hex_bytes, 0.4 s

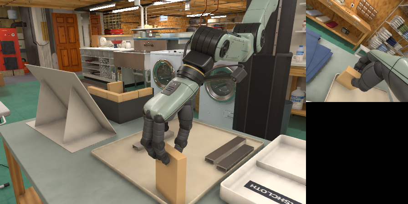R 33 248 447, 0 100 0, -86 0 -51, 19, tips 19 37 148, 30 74 150, 8 74 150, -13 48 74. Base. Camera 370, 0 28 96, 100 2 0

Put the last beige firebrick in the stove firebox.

80180173E800800800F6C80080080080080080080080080080080F7D8800800800
